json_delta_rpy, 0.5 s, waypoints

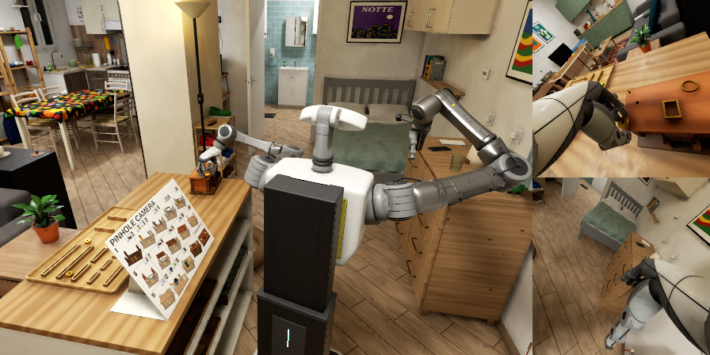R 546 -239 327, 0 0 -100, 100 0 0, 104, tips 9 -10 133, 25 112 135, 7 113 135, -11 113 131. L 357 668 120, 1 0 -100, 77 -63 1, 27, tips 15 -29 134, 26 -72 135, 6 -72 135, -11 -45 67. Base. Camera -877 -261 808, 81 40 -42, 44 -90 0

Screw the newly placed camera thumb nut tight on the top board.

{"right": {"position": {"x": -0.4, "y": 1.4, "z": 0.5}, "rotation": {"roll": -0.1, "pitch": 0.1, "yaw": 0.0}}, "left": {"position": {"x": -0.7, "y": 2.6, "z": -0.7}, "rotation": {"roll": -0.2, "pitch": 0.7, "yaw": 43.0}, "grip": 0.27, "thumb": {"thumb_x": 0.6, "thumb_y": -0.4, "thumb_z": 0.1}, "index": {"index_x": 0.1, "index_y": 0.0, "index_z": -0.2}, "middle": {"middle_x": 0.0, "middle_y": 0.0, "middle_z": 1.0}, "ring": {"ring_x": 0.0, "ring_y": 2.0, "ring_z": 4.0}}, "base": {"forward": 0.0, "left": -0.1, "turn_left": 0.0}}
